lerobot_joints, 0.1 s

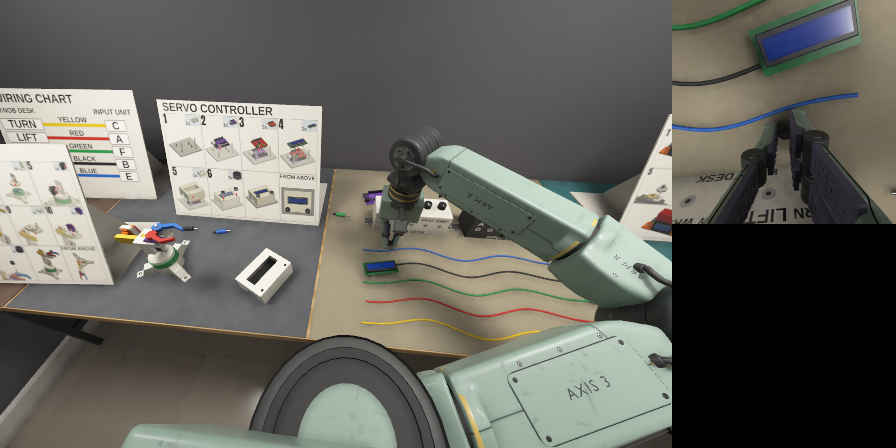R joints 77 99 -78 124 -76 95 -125, 601 -94 27, 0 0 -100, 12 99 0, 10. Torso joints 571. Base. Camera 234 8 479, 66 7 -75, 10 -99 0
{"j1.pos": 77.3, "j2.pos": 98.7, "j3.pos": -77.7, "j4.pos": 124.2, "j5.pos": -76.1, "j6.pos": 95.2, "j7.pos": -124.6, "grip.pos": 8, "t1.pos": 571.2, "forward.pos": 0.0, "left.pos": 0.0, "turn_left.pos": 0.0}

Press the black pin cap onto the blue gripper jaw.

{"j1.pos": 76.8, "j2.pos": 100.0, "j3.pos": -75.4, "j4.pos": 123.8, "j5.pos": -73.8, "j6.pos": 96.4, "j7.pos": -124.4, "grip.pos": 0, "t1.pos": 571.2, "forward.pos": 0.0, "left.pos": 0.0, "turn_left.pos": 0.0}
